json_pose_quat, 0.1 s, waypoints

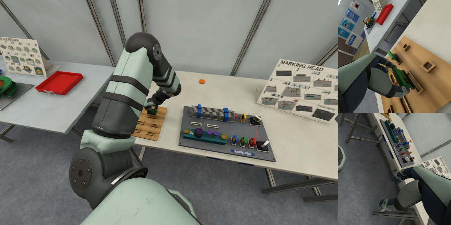R 322 -485 183, 0 0 -100, 57 82 0, 51, tips 12 8 104, 20 71 105, 5 71 105, -8 34 56. L 403 436 81, 0 0 -100, 45 -89 0, 33, tips 13 -9 104, 13 -73 106, 5 -37 53, -8 -35 47. Base. Head 40 52. Camera 112 48 654, 47 40 -78, 64 -76 0
{"right": {"position": [0.322, -0.485, 0.183], "rotation": [0.001, 0.301, 0.953, 0.001], "gripper": 0.051, "thumb": [0.012, 0.008, 0.104], "index": [0.020, 0.071, 0.105], "middle": [0.005, 0.071, 0.105], "ring": [-0.008, 0.034, 0.056]}, "left": {"position": [0.403, 0.436, 0.081], "rotation": [0.000, 0.973, 0.231, 0.001], "gripper": 0.033, "thumb": [0.013, -0.009, 0.104], "index": [0.013, -0.073, 0.106], "middle": [0.005, -0.037, 0.053], "ring": [-0.008, -0.035, 0.047]}, "base": [0.000, 0.000, 0.000], "head": [0.700, 0.901]}

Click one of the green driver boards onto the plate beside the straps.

{"right": {"position": [0.322, -0.485, 0.182], "gripper": 0.050, "thumb": [0.012, 0.007, 0.105]}, "left": {"position": [0.403, 0.436, 0.085], "rotation": [0.001, 0.973, 0.229, -0.001], "gripper": 0.018, "thumb": [0.014, -0.022, 0.103], "index": [0.014, -0.061, 0.105]}, "base": [-0.001, 0.000, 0.000], "head": [0.695, 0.900]}
